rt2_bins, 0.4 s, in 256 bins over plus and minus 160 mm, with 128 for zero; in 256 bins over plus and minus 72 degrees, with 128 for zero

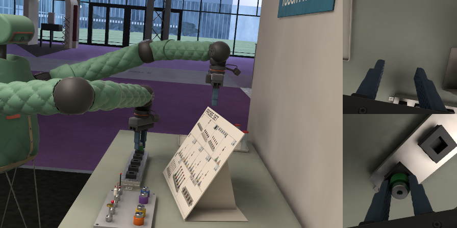R 620 167 898, 0 0 -100, -24 -97 0, 27. L 873 329 1092, 0 0 -100, 30 -95 0, 46. Base. Camera 1301 -1466 1375, -32 93 -19, 94 34 8

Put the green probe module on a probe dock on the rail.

0 128 128 128 128 128 128 161 128 128 128 128 128 128 149 128 128 128
